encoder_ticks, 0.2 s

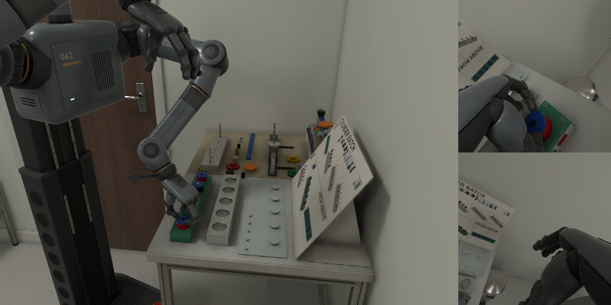R joints 83 66 -40 114 -103 102 -118, 462 -84 491, 1 0 -100, 100 0 1, 96, tips 17 -13 122, 29 106 123, 6 107 125, -18 107 121. L joints 80 28 -121 114 22 -71 135, 424 -28 43, 1 -1 -100, -100 -1 -1, 20, tips 15 -20 107, 26 -68 109, 6 -45 64, -14 -43 56. Torso joints 792. Base. Camera 902 -687 645, -41 81 -43, 89 45 0
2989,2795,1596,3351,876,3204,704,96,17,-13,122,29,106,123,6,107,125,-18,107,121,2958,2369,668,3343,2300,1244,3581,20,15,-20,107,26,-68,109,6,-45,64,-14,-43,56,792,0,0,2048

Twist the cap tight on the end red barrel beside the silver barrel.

2991,2794,1596,3349,877,3205,704,96,17,-13,122,29,106,124,6,107,125,-18,107,121,2988,2395,612,3312,2188,1414,3492,5,19,-42,101,24,-49,98,6,-45,63,-13,-43,56,789,0,0,2048
